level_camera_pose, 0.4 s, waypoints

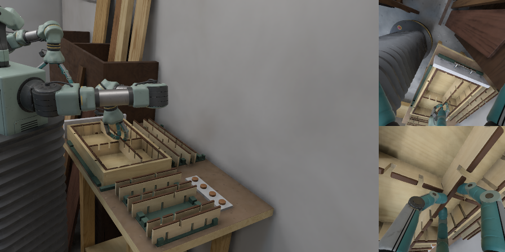R -263 631 1369, 19 97 12, 81 -23 54, 32, tips 0 2 141, 29 19 147, -29 19 147. L -617 450 1577, 0 100 0, 0 0 100, 142, tips 0 109 127, 95 -55 129, -95 -55 129. Base. Camera 715, 4 37 93, 99 -11 0
R434658592519597512581477554032t500500500i500500500m500500500 L346613644500600500500500600142t500500500i500500500m500500500 B500500500

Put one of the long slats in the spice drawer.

R434658592519597512581477554057t500478511i514507500m487507500 Li501499499m499499499
